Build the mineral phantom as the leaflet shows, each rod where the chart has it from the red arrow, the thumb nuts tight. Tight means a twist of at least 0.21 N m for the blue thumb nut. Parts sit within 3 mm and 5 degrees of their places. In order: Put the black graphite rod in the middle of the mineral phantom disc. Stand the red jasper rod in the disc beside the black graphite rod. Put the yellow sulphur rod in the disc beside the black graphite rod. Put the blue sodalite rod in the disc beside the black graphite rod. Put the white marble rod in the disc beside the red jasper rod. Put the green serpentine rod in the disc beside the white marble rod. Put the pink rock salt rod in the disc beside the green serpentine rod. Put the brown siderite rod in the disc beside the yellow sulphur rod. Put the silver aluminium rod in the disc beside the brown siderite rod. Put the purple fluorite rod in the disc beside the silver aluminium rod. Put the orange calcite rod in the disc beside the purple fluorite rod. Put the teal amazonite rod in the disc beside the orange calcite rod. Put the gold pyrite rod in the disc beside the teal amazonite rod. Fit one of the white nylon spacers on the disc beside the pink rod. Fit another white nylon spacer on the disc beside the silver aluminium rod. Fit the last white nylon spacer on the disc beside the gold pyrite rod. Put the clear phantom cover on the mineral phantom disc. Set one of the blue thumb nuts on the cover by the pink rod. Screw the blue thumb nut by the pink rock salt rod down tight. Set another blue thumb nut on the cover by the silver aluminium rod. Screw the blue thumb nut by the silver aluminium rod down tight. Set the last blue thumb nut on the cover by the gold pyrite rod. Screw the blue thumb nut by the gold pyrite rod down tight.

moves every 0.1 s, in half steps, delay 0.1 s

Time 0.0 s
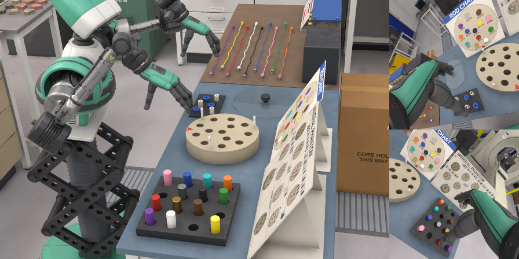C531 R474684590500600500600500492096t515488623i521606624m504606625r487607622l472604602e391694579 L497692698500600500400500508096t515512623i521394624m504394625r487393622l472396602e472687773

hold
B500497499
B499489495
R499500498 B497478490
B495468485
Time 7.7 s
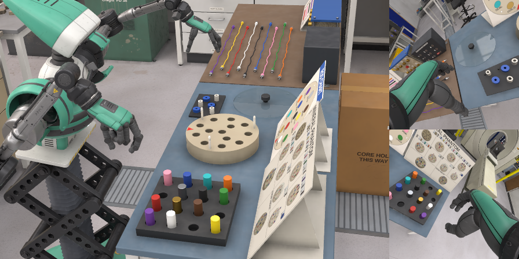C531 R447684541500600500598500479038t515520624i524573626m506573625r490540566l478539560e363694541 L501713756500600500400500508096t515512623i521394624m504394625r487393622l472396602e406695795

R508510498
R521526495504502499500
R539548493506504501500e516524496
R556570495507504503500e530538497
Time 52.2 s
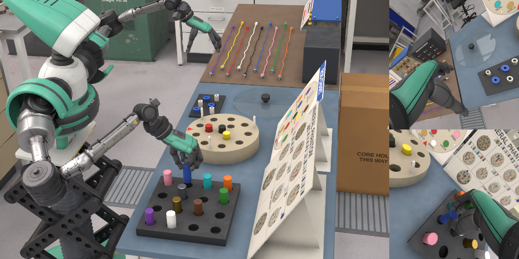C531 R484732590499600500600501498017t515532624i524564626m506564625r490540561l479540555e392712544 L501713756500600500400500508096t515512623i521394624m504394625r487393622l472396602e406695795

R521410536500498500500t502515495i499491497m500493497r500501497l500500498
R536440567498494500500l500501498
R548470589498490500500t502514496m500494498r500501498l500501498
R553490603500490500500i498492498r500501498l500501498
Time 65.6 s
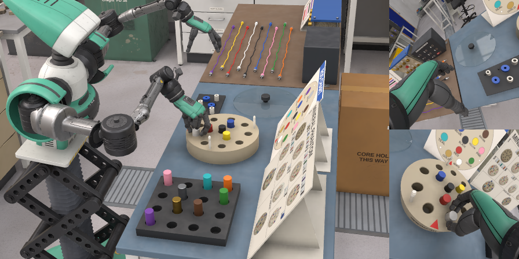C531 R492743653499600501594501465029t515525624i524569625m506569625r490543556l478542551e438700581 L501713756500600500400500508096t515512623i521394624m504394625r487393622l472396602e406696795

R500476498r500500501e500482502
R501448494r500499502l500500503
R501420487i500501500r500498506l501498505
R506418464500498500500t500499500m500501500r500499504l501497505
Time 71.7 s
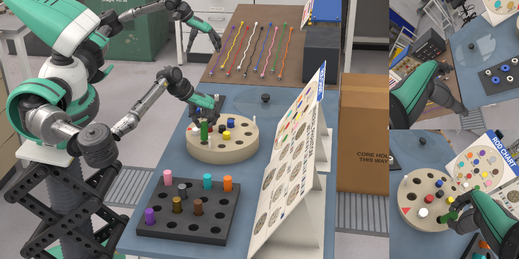C531 R498729639499600500596501526017t515531624i524562625m505564625r490542556l478542551e426697563 L501713756500600500400500508096t515512623i521394624m504394625r487393622l472396602e406695795

hold
hold
hold
R500502502
R503506505
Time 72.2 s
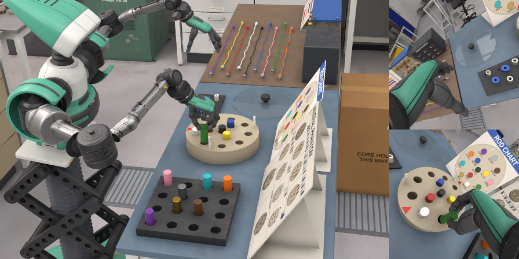C531 R498731639500600500597500526017t515531624i524562625m505564625r490542556l478542551e426697563 L501713756500600500400500508096t515512623i521394624m504394625r487393622l472396602e406696795

R501512506
R501514504
R498516500
R500518500
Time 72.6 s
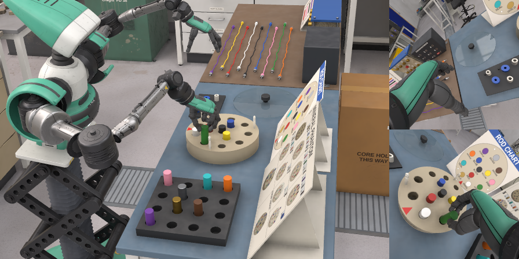C531 R498733640500600500597500526017t515531624i524562625m505564625r490542556l478542551e426698564 L501713756500600500400500508096t515512623i521394624m504394625r487393622l472396602e406696795

R500528500
R500538500t500512497i499494498m500494498
R500540500t500504499i500498499m500498499
R500532498t500499500i500501500m500501500
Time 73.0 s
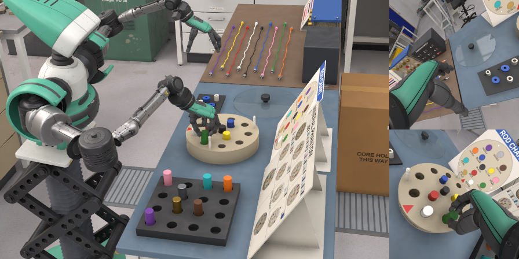C531 R498738640499600500597501526017t515531624i524562625m505564625r490542556l478542551e426701563 L501713756500600500400500508096t515512623i521394624m504394625r487393622l472396602e406696795

R500520500t500499500i500502500m500502500
Rt500499500i500503500m500502500
Rt500499500i500503500m500503500
Rt500497499i500504500m500504500
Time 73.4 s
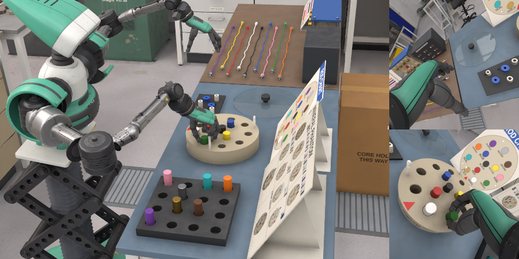C531 R498743640500600500597500526022t515528624i524564625m505565625r490542556l478542551e426703563 L501713756500600500400500508096t515512623i521394624m504394625r487393622l472396602e406696795

hold
hold
hold
hold
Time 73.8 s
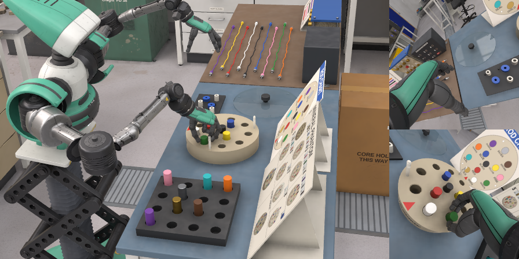C531 R498743640500600500597500526028t515525623i524568625m505569625r490542556l478542551e426703563 L501713756500600500400500508096t515512623i521394624m504394625r487393622l472396602e406696795

R500482500
R500462500
R497430495t500500501i500502500r500498502l500499501
R488414484t500499501m500501500r500497503e492460492
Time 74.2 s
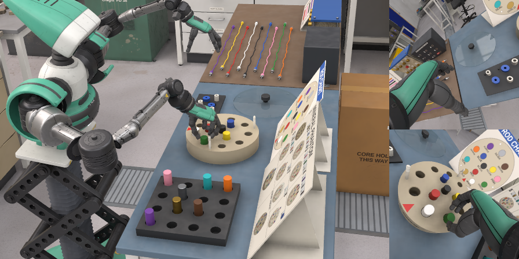C531 R498738640500600500596500526028t515525623i524568625m505569625r490542556l478542551e426702563 L501713756500600500400500508096t515512623i521394624m504394625r487393622l472396602e406696795

R468426452500506500500t500498501i500502500m501501500r500499506l501498505e466466467
R449458422500512500500i500502500m501502500r500500505l500499504e438482445
R434488401500514502500t501498500r500500503l501498504e414502432
R431496397500514502500t501498500i500502500m500502500r500500502l500499504e402502435
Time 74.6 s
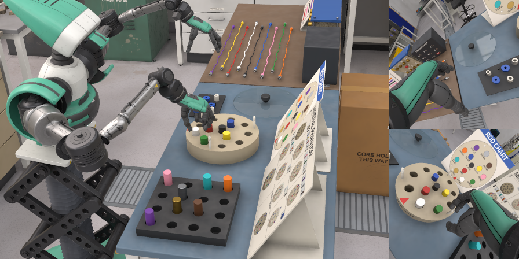C531 R491726629500600500598500521032t514524624i524570625m506571625r490540562l478540555e420696557 L501713757500600500400500508096t515512623i521394624m504394625r487393622l472396602e406695795

R431500397500514502500r500500502l501499504
R431498397500514502500t500498500i500502500m500502500r500500502l500500503
R431504399499514502500r500500502
R436514402499516502500r500500502
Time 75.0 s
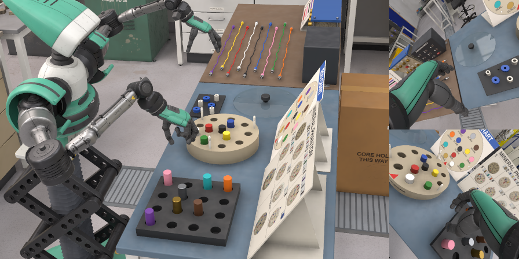C531 R477725609500600501599500512036t515521624i524572625m506573625r490540564l479539559e399697545 L501713756500600500400500508096t515512623i521394624m504394625r487393622l472396602e406695795

R451536423
R467554446
R484552475
R494538491
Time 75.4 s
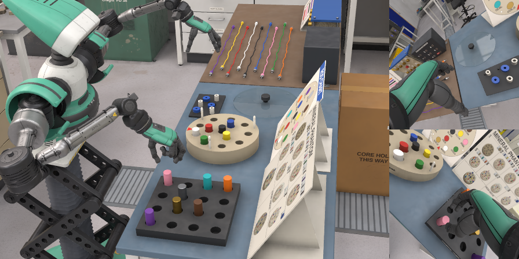C531 R469733595499600500600501506037t515521624i524573625m506573625r490540566l478539559e379698541 L501713756500600500400500508096t515512623i521394624m504394625r487393622l472396602e406695795

R498518500
hold
hold
R500508500i500499500m500499500
R502518500t500504500m500498500
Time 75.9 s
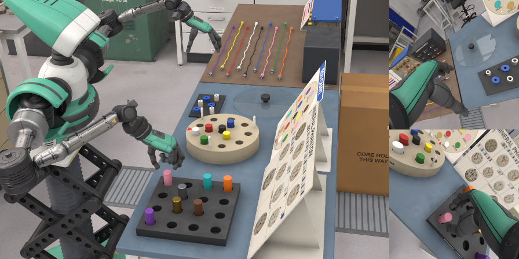C531 R468736594499600500600501506037t515521624i524573625m506573625r490540566l478539559e377699541 L501713756500600500400500508096t515512623i521394624m504394625r487393622l472396602e406695795

R502530500t500501500
R502532500t500504500i500499500
R500528500t501513497i499494499m500494498r500500498l501501498
R500518500t500504500i500497500m500496500r500500501l501500500
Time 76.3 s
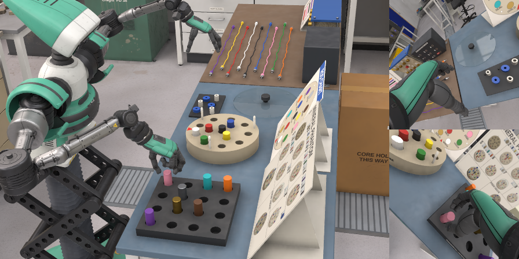C531 R468742594499600500600501506034t515523624i524572625m506572625r490540566l478539559e377700541 L501713756500600500400500508096t515512623i521394624m504394625r487393622l472396602e406695795

R500508500t500502501i500492501m500491501r500500501
Rt499499501i500493501m500498501r500500501l500500501
Ri500496500m500496500
R500500500t500501500i500497500m500499500
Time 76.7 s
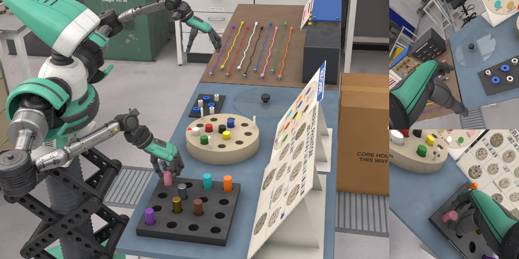C531 R469744594499600500600501506022t515528624i524565626m506564626r490540566l479539559e376700541 L501713756500600500400500508096t515512623i521394624m504394625r487393622l472396602e406695795

Rt501510497i499495498m500494498r500500499l500500499
R500492500t502515496i499492498m500492497r500500497l500500497
R500478500t502517495i499492497m500492497l501500497
R500450500r500500497
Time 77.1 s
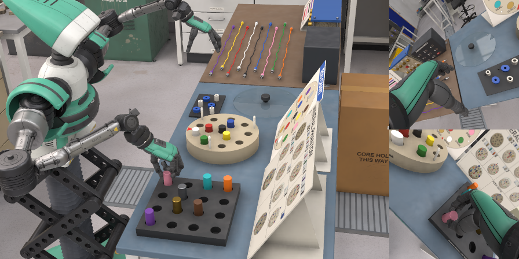C531 R469744594499600500600501506018t515530624i523563625m506563625r490540565l479539558e377700541 L501713756500600500400500508096t515512623i521394624m504394625r487393622l472396602e406695795

R500420500i499492498r500500497l501501498
R505398505m499492497l500500498
R513390513t501517495i498491498m499491497r500500497l500500498e544474504
R532408530500504500500t501518494i498491497r500500497l500500498
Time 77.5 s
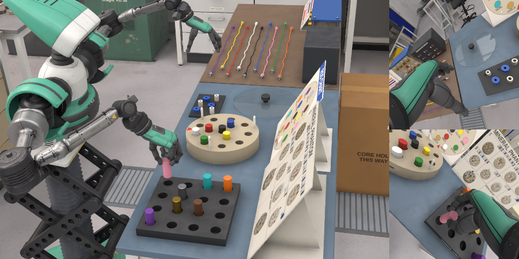C531 R469730594499600500600501506017t515530624i524562625m506563625r490540561l479540555e379698541 L501713756500600500400500508096t515512623i521394624m504394625r487393622l472396602e406695795

R555438551500512500500t501516495l500501498
R573472567500516500500t501515496i499492498m500493497r500501497l500501498
R583492573500516500500t501514496i499493498l500501498
R585500575500516500500t501513496i499494498
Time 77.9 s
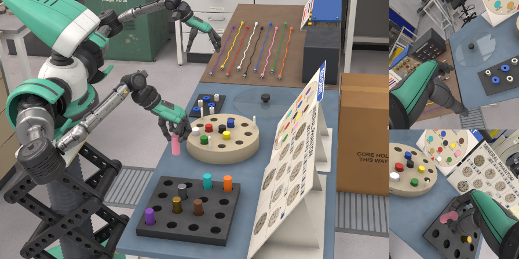C531 R478716603499600500600501500017t515530624i524562625m506562625r491540558l479540553e397694545 L501713756500600500400500508096t515512623i521394624m504394625r487393622l472396602e406696795

R584500577500516498500t501512497m500494498r499501499l500501499
R584500579500516498500t501511497e599482571
R586500576500516498500i499495498r499501499e590480577
R585508573500516498500m500494497r500502499e581484582
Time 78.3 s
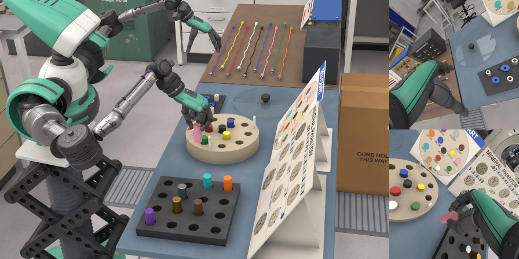C531 R495716618499600500599501489017t515530624i524562625m506562625r490541557l478541551e419692557 L501713756500600500400500508096t515512623i521394624m504394625r487393622l472396602e406696795

R579526566500516498500
R559544550500512498500
R533562527t501513496i499494498
R514558509t501514496i499493498m500493497
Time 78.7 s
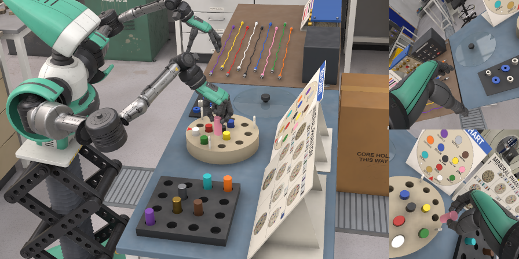C531 R511721632498600500598502479018t515530624i524562625m506562625r490543556l478542551e433690572 L501713757500600500400500508096t515512623i521394624m504394625r487393622l472396602e406695795

R502544500
R500524498t501514496
hold
R500502500
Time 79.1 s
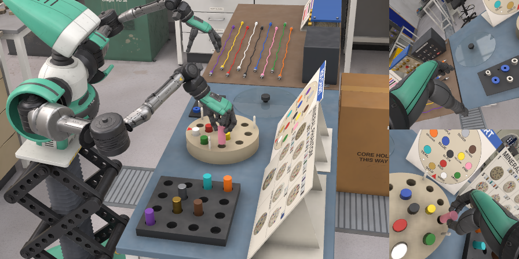C531 R512730633499600500598501478017t515530624i524562625m506562625r490543556l478542551e434695573 L501713756500600500400500508096t515512623i521394624m504394625r487393622l472396602e406695795

hold
hold
R498502500
R499506502
R499510502
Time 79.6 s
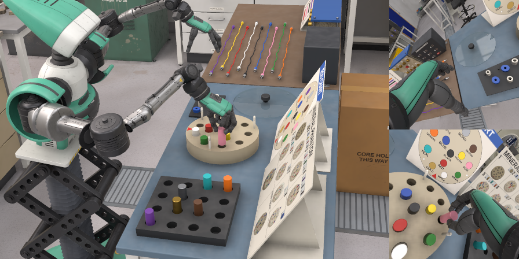C531 R512730633499600500598501478017t515530624i524562625m506562625r490543556l478542551e434695573 L501713756500600500400500508096t515512623i521394624m504394625r487393622l472396602e406695795

R500514500
R500516500
R500520500
R500530500
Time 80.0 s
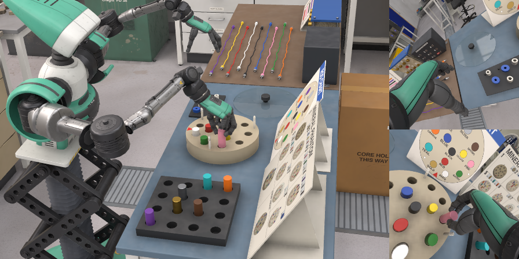C531 R512733633499600500598501478017t515530624i524562625m506562625r490543556l478542551e434696573 L501713756500600500400500508096t515512623i521394624m504394625r487393622l472396602e406695795

R500538500t501510497i499495499m500495498e497512497
R500540500t500504499i500498499m500498499e497510497
R500534500t500499500i500501500m500501500
R500520500t500499500m500501500
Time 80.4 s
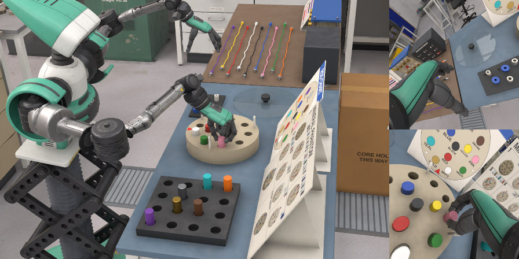C531 R512740633499600500598501478018t515529624i524562625m506563625r490543556l478542551e433698572 L501713756500600500400500508096t515512623i521394624m504394625r487393622l472396602e406695795

Rt500498500i500502500m500502500
Rt500498500i500503500m500503500
Rt500496500i500506500m500505500r500499501l500499501
Rt500496500m500505500r500499502l500500503
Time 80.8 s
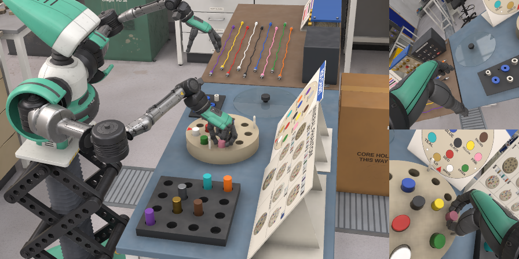C531 R512743633499600500598501478023t515527624i524564625m506565625r490543556l478542551e433699572 L501713756500600500400500508096t515512623i521394624m504394625r487393622l472396602e406695795

Rt500498500r500498506l500499503
R498490500r500499504l501498506
R500474500i500501500r500497504
R499446494r500498504l500500503
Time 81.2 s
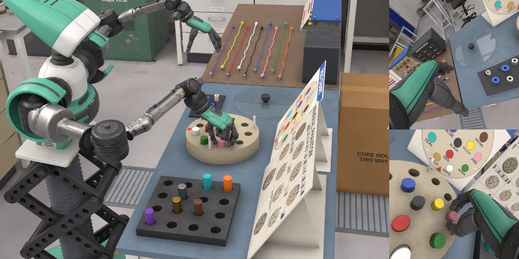C531 R512742633499600500598501478031t515524624i524569625m506570625r490541561l478540555e433699572 L501713756500600500400500508096t515512623i521394624m504394625r487393622l472396602e406695795

R496418484l500500502
R486418458t500499500l500500502
R476444423500498500500r500501501e457480446
R471476394i500501500m500501500r500501501e436494427
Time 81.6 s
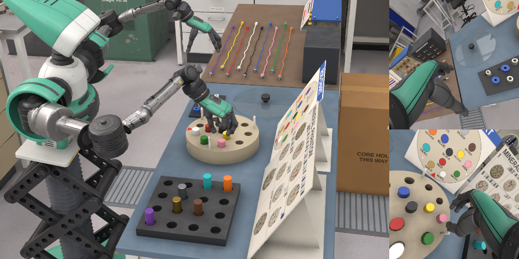C531 R511729630500600500598500478031t515524624i524570625m506570625r490539564l478539559e432695570 L501713757500600500400500508096t515512623i521394624m504394625r487393622l472396602e406695795

R470490382500498500500r500501501e430502428
R469498384500496500500t500499500e425508433
R467500385r500500501e422508440
R465498385500496502500t500499500i500501500m500501500
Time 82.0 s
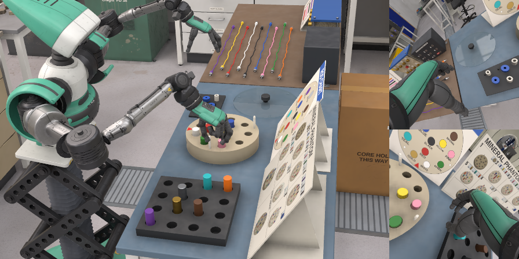C531 R506726608500600500598500480033t515523624i524571625m506571625r490540565l478539560e418694556 L501713756500600500400500508096t515512623i521394624m504394625r487393622l472396602e406696795

R465498385
R465502385500498500500t500499500i500501500
R466504383500498500500
R466504383500496500500t500498500i500501500m500501500
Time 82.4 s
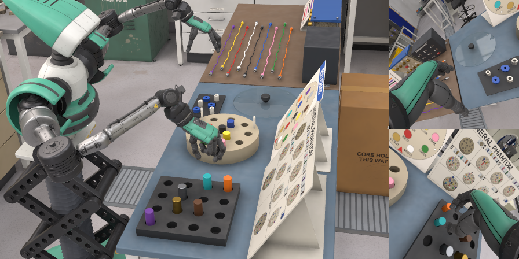C531 R499726585500600500598500482034t515522624i524572625m506572625r490540566l478539560e402696547 L501713756500600500400500508096t515512623i521394624m504394625r487393622l472396602e406695795

R469506384500496500500
R474520399
R482544424
R489554455
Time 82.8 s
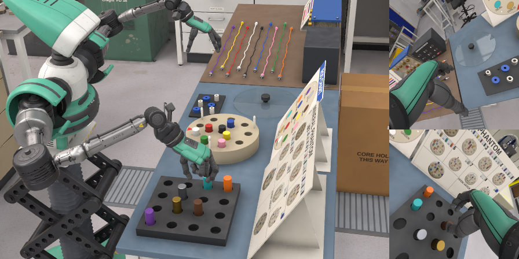C531 R492728562500600500599500484037t515521624i524573625m506573625r490540566l478539560e388698542 L501713756500600500400500508096t515512623i521394624m504394625r487393622l472396602e406695795

R495546481
R499528496
hold
hold
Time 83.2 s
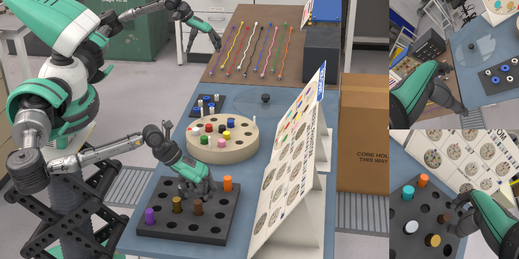C531 R491737556500600500599500484037t515521624i524573625m506573625r490540566l478539560e385700541 L501713756500600500400500508096t515512623i521394624m504394625r487393622l472396602e406695795

hold
R500508502t500501500e500494500
R500516502t500502500i500499500m500499500
R498524500t501504500i499498500m500498500r500500499
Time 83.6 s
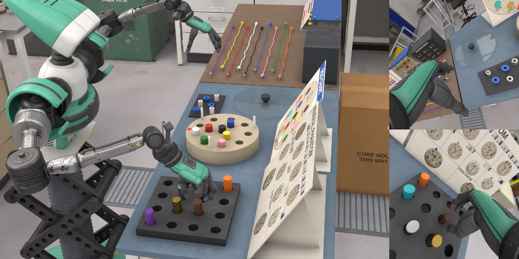C531 R491738557500600500599500484037t515521624i524573625m506573625r490540566l478539560e385700541 L501713756500600500400500508096t515512623i521394624m504394625r487393622l472396602e406695795

R498528500t500501500r500501500
R498526500t500506500i500493500m500493500
R500518502t500504500i500495500m500498500
R500510500t501510498i500496499m500496498r500500499l501500499
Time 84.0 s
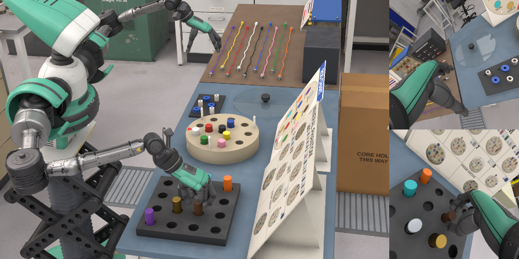C531 R491743557500600500599500484028t515525624i524568625m506568625r490541566l478539560e384700541 L501713756500600500400500508096t515512623i521394624m504394625r487393622l472396602e406695795

R500502500500498500500t500500501i500499500m500498500r500499500l501500500
Rt500502500i500496500m500496500
Rt500496501i500497501
R500500500i500496500m500496500
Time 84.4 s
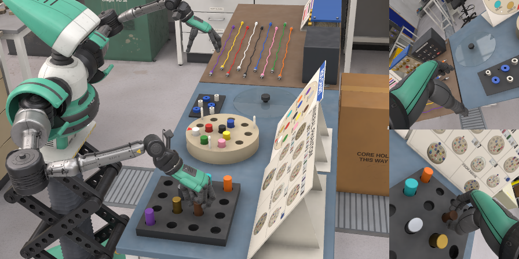C531 R491744557500600500599500485021t515528624i524564625m506565625r490540566l479539560e384700541 L501713756500600500400500508096t515512623i521394624m504394625r487393622l472396602e406695795

R500492500t501511498i499497499m500497499r500501499l500500499
R500476500t502523493i499492496m500492496r500500497l500500497
R499446502t502528490i498490496m500490495
R499416502t501522492r500500497
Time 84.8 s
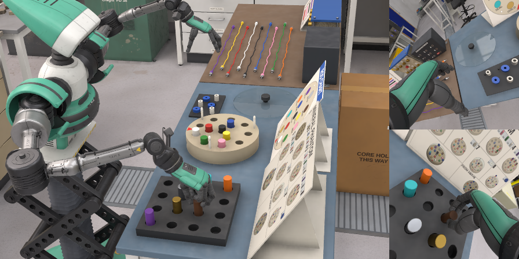C531 R491741557500600500599500485017t516531624i524563625m506563625r490540564l479539558e384700541 L501713756500600500400500508096t515512623i521394624m504394625r487393622l472396602e406695795

R502396510t501521493i498487496m500488495r500500497l501500498
R510390526t501520493l501501498
R523412552500496502500i499488497m500489496r500500497l501501498e550478511
R537446580500490500500t501519494i498490497m499490496r500500497l500500498e561480516
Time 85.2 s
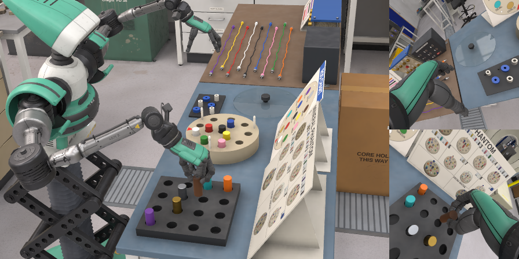C531 R492721560500600500599500485017t516531624i524563625m506563624r491540561l479540555e388697542 L501713756500600500400500508096t515512623i521394624m504394625r487393622l472396602e406695795

R546478598498486500500t501517494m499491496l500500498e571488522
R550492607500484500500t501516495i498491497m499491496r499501497l500500498e574492528
R550498607500486500500t501515496i499492497m500492497l500501498e573492532
R548498608500486500500
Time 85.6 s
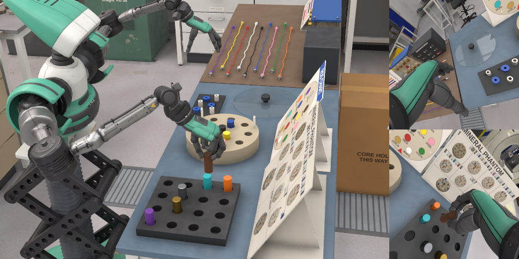C531 R501717579499600500600501495017t515531624i523563625m506563624r490540558l479540553e401694546 L501713756500600500400500508096t515512623i521394624m504394625r487393622l472396602e406695795

R548498608500486500500t501514496r500501499l500501499
R548498608500486500500i499493498m500493498r500502499
R548496608501486498500
R546494608501486498500e564488555
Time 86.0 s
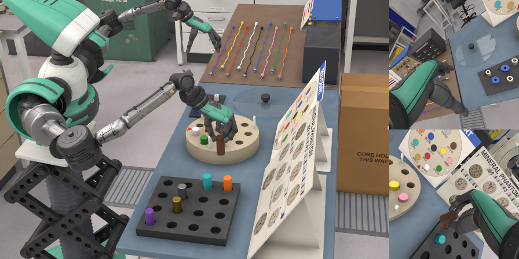C531 R511717601499600500600501504017t515530624i524563625m506563625r490542556l478541551e416693555 L501713756500600500400500508096t515512623i521394624m504394625r487393622l472396602e406695795

R546496608500488498500t501513496m500493497e564486563
R546496610500488498500e564486571
R546502608500486498500i499494498m500494497
R544516601500486500500
